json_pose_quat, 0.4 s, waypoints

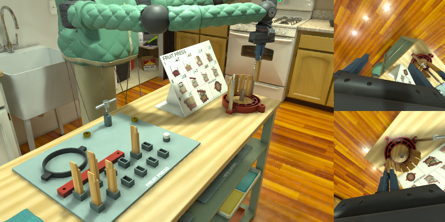R 906 188 241, 0 0 -100, -51 -86 0, 5. L 810 490 363, 0 0 -100, 51 -86 0, 110. Base. Camera 1396 -1097 615, -57 69 -45, 77 63 0
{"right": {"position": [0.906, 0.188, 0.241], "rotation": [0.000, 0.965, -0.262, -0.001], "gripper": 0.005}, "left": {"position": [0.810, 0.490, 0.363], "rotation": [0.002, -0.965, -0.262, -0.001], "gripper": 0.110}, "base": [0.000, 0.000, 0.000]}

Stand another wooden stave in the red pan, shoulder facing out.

{"right": {"position": [0.906, 0.190, 0.163], "rotation": [0.000, 0.965, -0.261, -0.001], "gripper": 0.000}, "left": {"position": [0.810, 0.492, 0.363]}}
